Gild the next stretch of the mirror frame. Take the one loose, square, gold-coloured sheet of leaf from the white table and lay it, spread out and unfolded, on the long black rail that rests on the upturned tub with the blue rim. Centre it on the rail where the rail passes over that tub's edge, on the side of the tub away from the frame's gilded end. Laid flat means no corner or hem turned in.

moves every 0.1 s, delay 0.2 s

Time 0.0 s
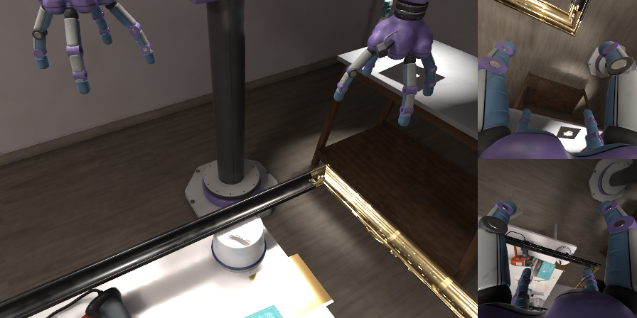C542 R425581418500600500600500509195t500390679i609500679m500609679r391500679 L587610431500600500400500491195t500610679i610500679m500390679r390500679

hold
R506504493500504493500
R514510483499509483500
R519516476499513477500
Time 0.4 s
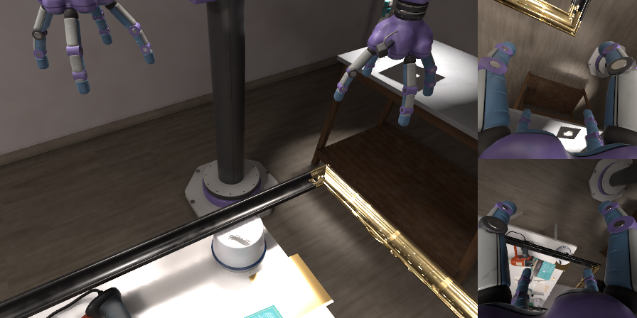C542 R425581418500600500600500509195t500390679i609500679m500609679r391500679 L587610431500600500400500491195t500610679i610500679m500390679r390500679

R521519475499513474500
R521520476499513473500
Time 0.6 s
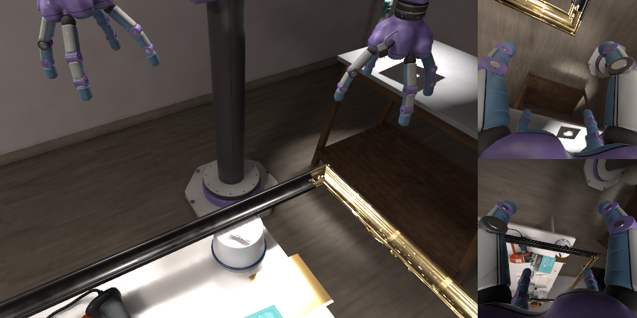C542 R429584413515599499599485501195t500390679i609500679m500609679r391500679 L587610431500600500400500491195t500610679i610500679m500390679r390500679

R521522477499513472500
R521524478499513472500
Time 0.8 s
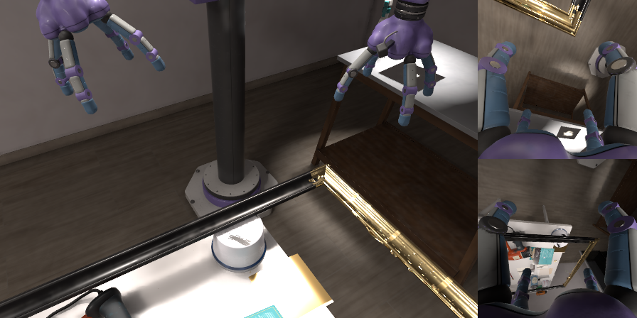C542 R435588408533594497594467492195t500390679i609500679m500609679r391500679 L587610431500600500400500491195t500610679i610500679m500390679r390500679

R522525480498513472500
R522525481498513472500
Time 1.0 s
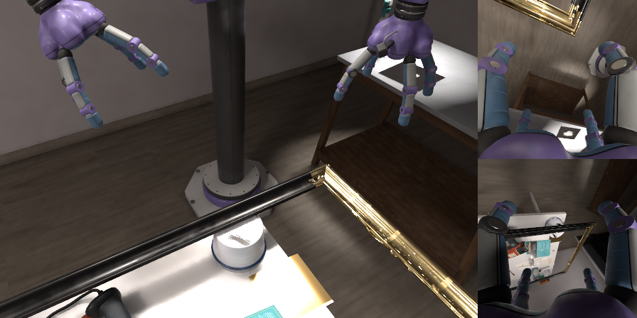C542 R438591405547588494587453485195t500390679i609500679m500609679r391500679 L587610431500600500400500491195t500610679i610500679m500390679r390500679

R525526481498513472500
R525525482498513473500
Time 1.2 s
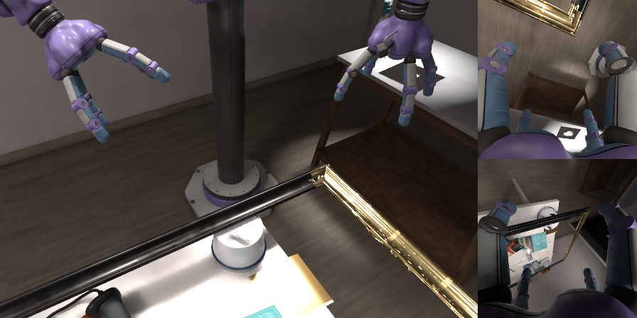C542 R444597400566574487571434476195t500390679i609500679m500609679r391500679 L587610431500600500400500491195t500610679i610500679m500390679r390500679

R524524484498514474500
R524522484497515475500
